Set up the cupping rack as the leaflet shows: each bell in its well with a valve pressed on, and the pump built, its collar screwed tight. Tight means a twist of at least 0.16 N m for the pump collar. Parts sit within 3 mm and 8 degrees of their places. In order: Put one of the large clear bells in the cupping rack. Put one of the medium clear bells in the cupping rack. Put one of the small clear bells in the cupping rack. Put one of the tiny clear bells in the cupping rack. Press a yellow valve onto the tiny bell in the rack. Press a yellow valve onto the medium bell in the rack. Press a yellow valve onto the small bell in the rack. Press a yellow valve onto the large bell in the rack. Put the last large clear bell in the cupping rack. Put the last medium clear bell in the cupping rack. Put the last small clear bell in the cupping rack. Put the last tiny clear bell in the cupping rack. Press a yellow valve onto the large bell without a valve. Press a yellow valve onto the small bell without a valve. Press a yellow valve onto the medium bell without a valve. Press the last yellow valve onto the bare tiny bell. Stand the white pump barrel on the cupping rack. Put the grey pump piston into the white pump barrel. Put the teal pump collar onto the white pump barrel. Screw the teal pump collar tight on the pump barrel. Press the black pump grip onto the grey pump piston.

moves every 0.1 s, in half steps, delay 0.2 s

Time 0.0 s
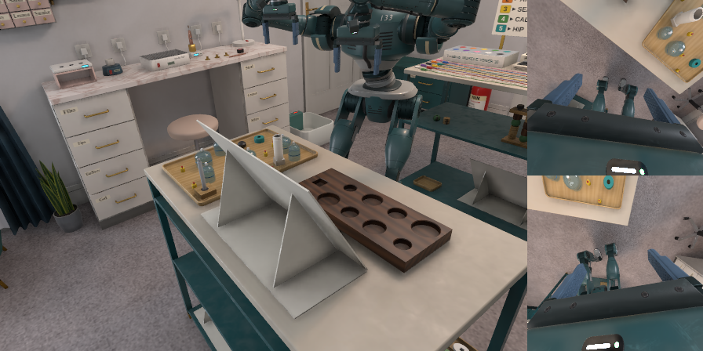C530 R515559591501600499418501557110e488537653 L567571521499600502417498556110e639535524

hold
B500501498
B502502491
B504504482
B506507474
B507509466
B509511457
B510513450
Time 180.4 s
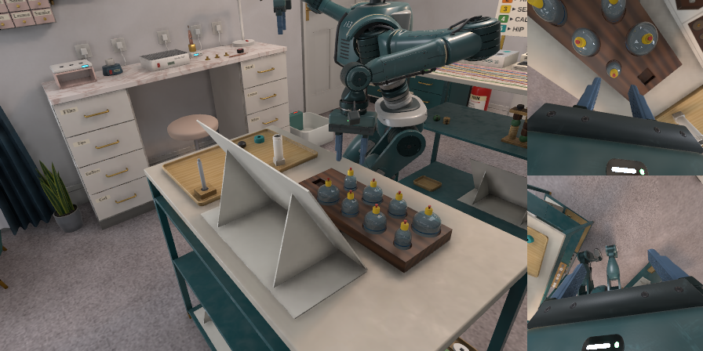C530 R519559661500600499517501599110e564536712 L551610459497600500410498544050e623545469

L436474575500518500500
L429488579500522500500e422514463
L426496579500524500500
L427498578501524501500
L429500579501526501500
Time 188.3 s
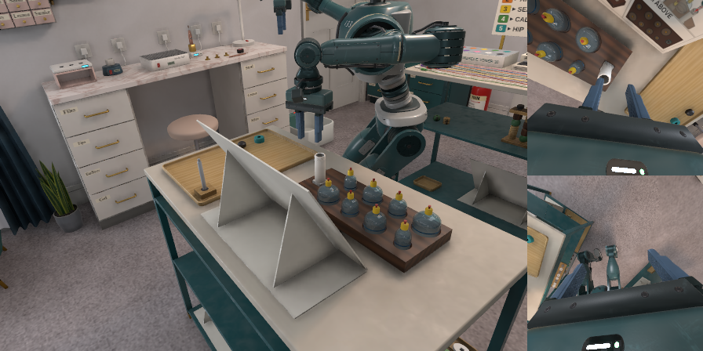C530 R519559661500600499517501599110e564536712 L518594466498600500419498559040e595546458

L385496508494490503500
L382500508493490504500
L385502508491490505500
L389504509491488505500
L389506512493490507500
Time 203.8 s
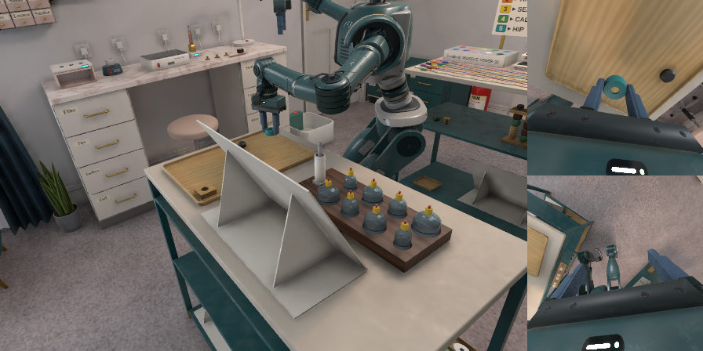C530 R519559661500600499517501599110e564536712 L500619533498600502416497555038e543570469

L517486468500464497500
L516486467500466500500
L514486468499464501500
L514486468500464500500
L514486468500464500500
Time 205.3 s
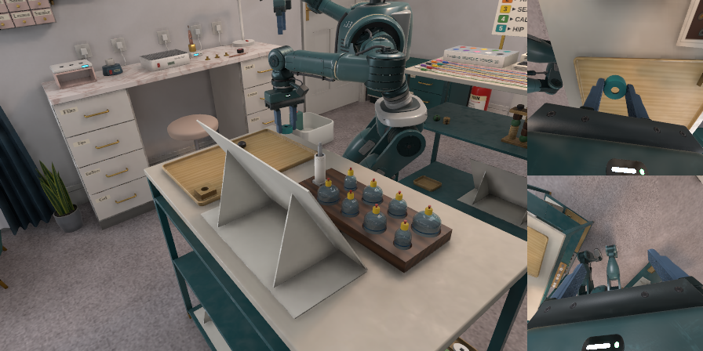C530 R519559661500600499517501599110e564536712 L511606506498600500410498456038e571554457

L515486470500464500500
L517486471500464500500
L517486471500466500500e533490500
L515486470500466500500
L517486465500464500500
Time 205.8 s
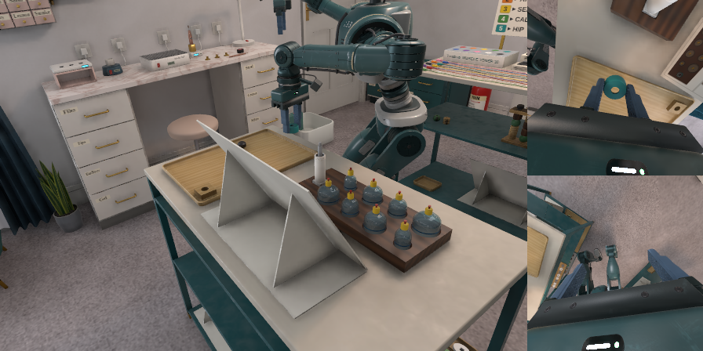C530 R519559661500600499517501599110e564536712 L514603497497600499431498428038e581549457

L519486464500464500500
L519484464499464499500
L519484464499464499500
L519484464500464500500
L516482464500464500500
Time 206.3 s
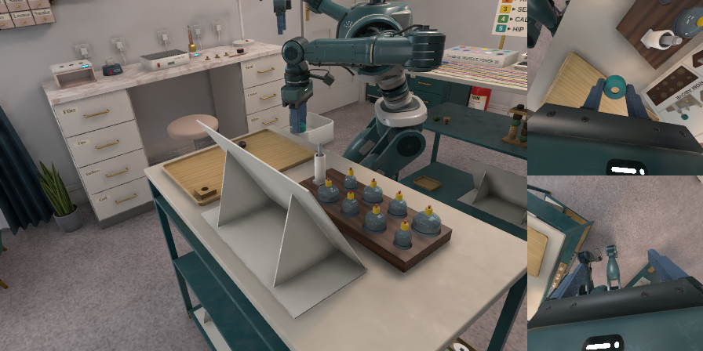C530 R519559661500600499517501599110e564536712 L519598486498600498462498407038e591545458

L516482461500464500500
L517482460500464500500
L522480458500464500500e532494508
L522480456499464499500
L519480456499464499500
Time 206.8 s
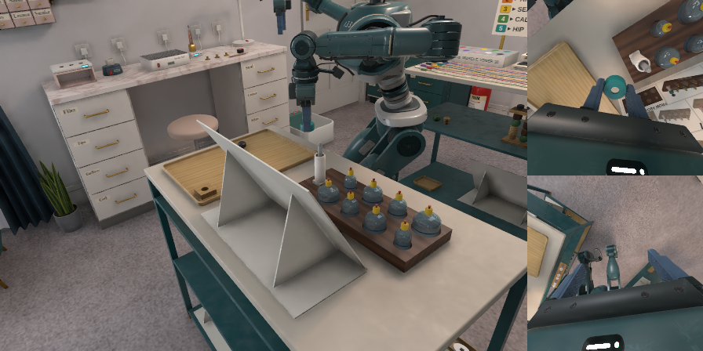C530 R519559661500600499517501599110e564536712 L524594476499600498493498400038e600542460

L517482460499466501500
L516488467499468501500
L511510474500480500500
L509530481
L506524489
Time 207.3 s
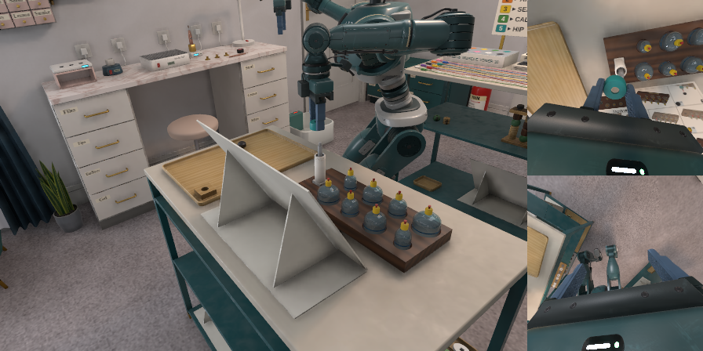C530 R519559661500600499517501599110e564536712 L529589465499600497524498403038e606539462

L503508497
hold
hold
L497506500
L497512500
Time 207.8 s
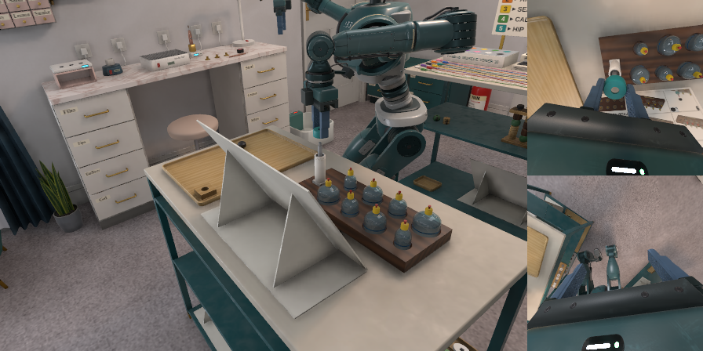C530 R519559661500600499517501599110e564536712 L530594463499600497525498403038e607539462

L499518501
L500520500
L500520500
L500520500
L499522501
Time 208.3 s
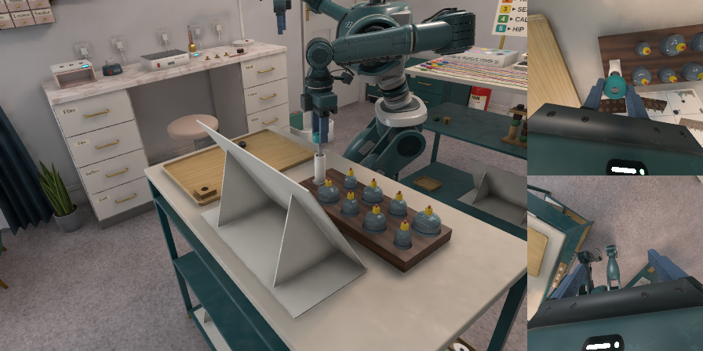C530 R519559661500600499517501599110e564536712 L529598463499600497525498403038e606539462

L501528501
L501534501e497508497
L499538501e496510496
L497534500
L499526499
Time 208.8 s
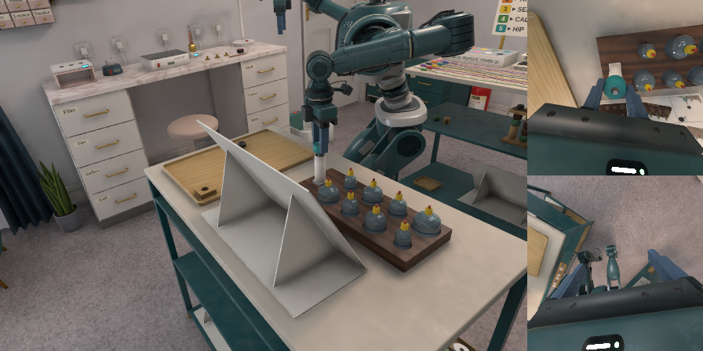C530 R519559661500600499517501599110e564536712 L529606463499600497525498403038e605540461

L500514500
hold
hold
L500504500500546500500
L500504500500592500500
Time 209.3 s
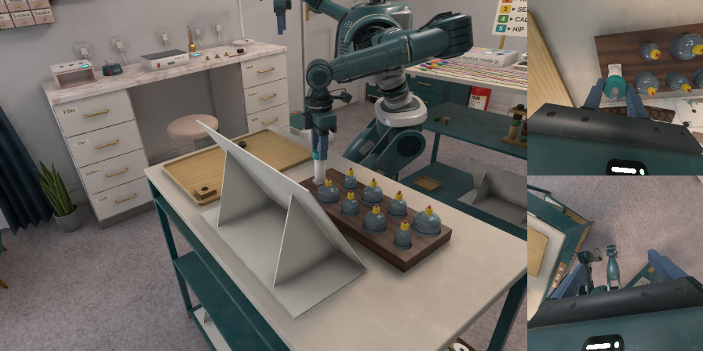C530 R519559661500600499517501599110e564536712 L529609463499600497525497403038e604541461

L500504500500608500500e501510499
L500504500500608500500
L500504500500608500500
L500504500500608500500e501508499
L500504500500610500500
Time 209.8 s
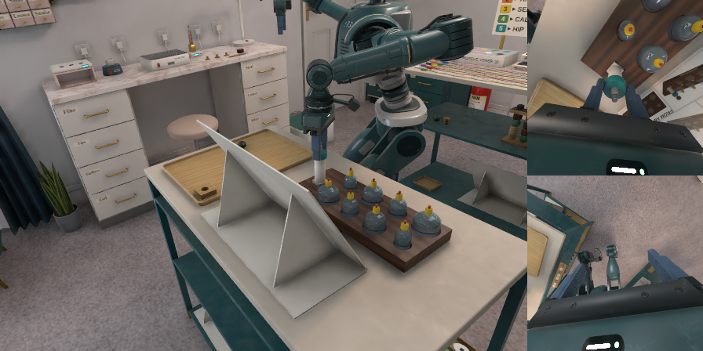C530 R519559661500600499517501599110e564536712 L529609465497600499437497423038e605542461

L500504500500610500500
L500504500500610500500e499510499
L500504500500610500500
L500504500500610500500
L500504500500608500500
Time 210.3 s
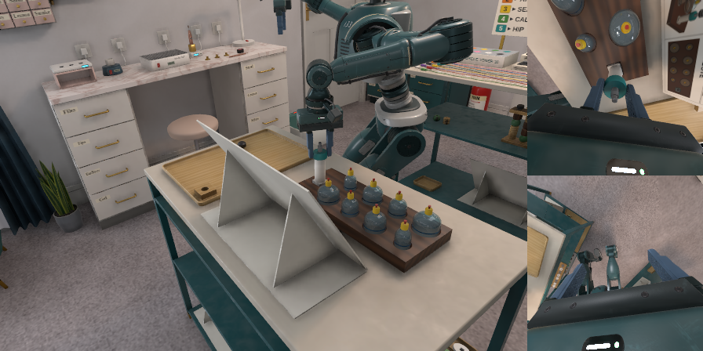C530 R519559661500600499517501599110e564536712 L531609466498600502401498515038e605544461

L500504500500610500500e501510499
L500504500500610500500
L500504500500610500500
L500502500500602500500e500506500
L500502500500564500500
